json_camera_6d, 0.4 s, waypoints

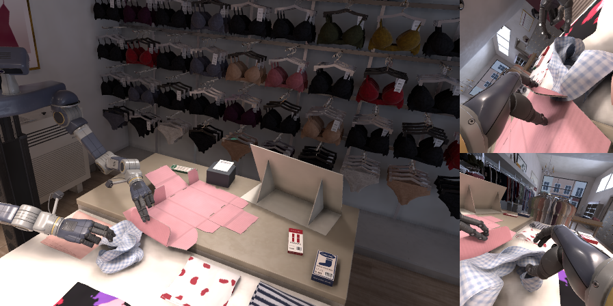R -423 285 1086, 53 59 61, 83 -24 -50, 52, tips 15 15 124, 23 84 125, 6 80 125, -10 40 66, -21 39 60. L -335 250 1282, 36 93 5, -28 6 96, 79, tips 11 -3 126, 23 -94 128, 8 -101 126, -10 -41 62, -22 -40 56. Base. Camera 820, 7 -91 -41
{"right": {"position": [-0.423, 0.285, 1.086], "rotation": [0.147, -0.775, 0.615, 0.834, -0.237, -0.498], "gripper": 0.052, "thumb": [0.015, 0.015, 0.124], "index": [0.023, 0.084, 0.125], "middle": [0.006, 0.080, 0.125], "ring": [-0.010, 0.040, 0.066], "little": [-0.021, 0.039, 0.060]}, "left": {"position": [-0.335, 0.250, 1.282], "rotation": [-0.891, 0.355, -0.283, -0.282, 0.056, 0.958], "gripper": 0.079, "thumb": [0.011, -0.003, 0.126], "index": [0.023, -0.094, 0.128], "middle": [0.008, -0.101, 0.126], "ring": [-0.010, -0.041, 0.062], "little": [-0.022, -0.040, 0.056]}, "base": [0.000, 0.000, 0.000]}

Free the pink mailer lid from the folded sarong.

{"right": {"position": [-0.434, 0.237, 1.128], "rotation": [0.300, -0.803, 0.515, 0.819, -0.060, -0.571], "gripper": 0.060, "thumb": [0.015, 0.010, 0.124], "index": [0.024, 0.086, 0.126], "middle": [0.006, 0.085, 0.125], "ring": [-0.010, 0.040, 0.066], "little": [-0.021, 0.039, 0.060]}, "left": {"position": [-0.338, 0.258, 1.281], "rotation": [-0.942, 0.287, -0.172, -0.165, 0.051, 0.985], "gripper": 0.078, "thumb": [0.015, -0.003, 0.126], "index": [0.024, -0.095, 0.127], "middle": [0.007, -0.097, 0.126], "ring": [-0.010, -0.041, 0.061], "little": [-0.021, -0.040, 0.056]}, "base": [0.001, 0.000, 0.000]}
